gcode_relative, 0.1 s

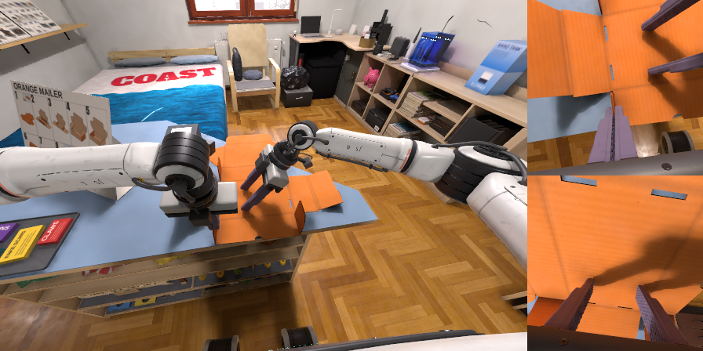R 493 11 19, 0 57 -82, -100 0 0, 70. L 388 92 53, 19 6 -98, 1 -100 -6, 2. Base. Head -6 46. Camera 147 -9 465, 69 -7 -72, -10 -99 0

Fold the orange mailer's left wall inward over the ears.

T1 G91 G1 X0.0 Y0.0 Z0.0 A0.0 B0.0 C0.0 S70.2
T2 G91 G1 X4.1 Y1.4 Z2.7 A-1.8 B4.1 C0.4 S2.9
